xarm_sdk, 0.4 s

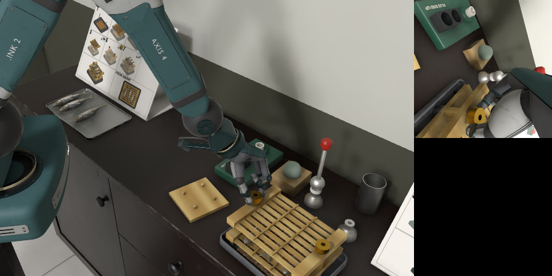R 546 -3 965, 15 -41 -90, 81 57 -13, 14, tips 14 26 125, 15 66 126, 6 44 74. Base. Camera 343 -625 1597, 12 79 -60, 99 -15 1
arm.set_servo_cartesian([546.5, -3.2, 965.4, -172.0, 24.8, 128.2])
arm.set_gripper_position(122)
arm.move_thumb(14.3, 26.0, 124.7)
arm.move_index(15.2, 65.9, 125.8)
arm.move_middle(6.3, 43.6, 74.3)
base.move(0.0, 0.0, 0.0)

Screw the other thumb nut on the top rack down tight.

arm.set_servo_cartesian([548.2, -5.1, 965.4, -172.6, 10.5, 107.4])
arm.set_gripper_position(0)
arm.move_thumb(17.1, 43.6, 120.3)
arm.move_index(17.2, 49.3, 121.1)
arm.move_middle(6.3, 43.8, 69.2)
base.move(-0.1, 0.0, 0.0)
